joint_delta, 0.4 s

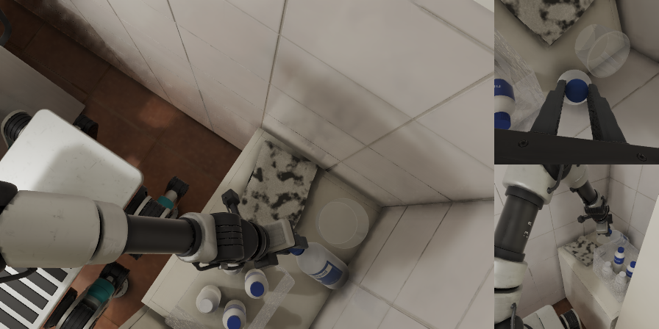R joints 58 44 -3 98 -13 7 82, 335 -581 186, 21 -48 -85, 72 -52 47, 32. Torso joints 155. Camera 325 -462 1094, 11 6 -99, 55 -83 1

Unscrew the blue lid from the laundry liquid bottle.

R464546502391332688253468
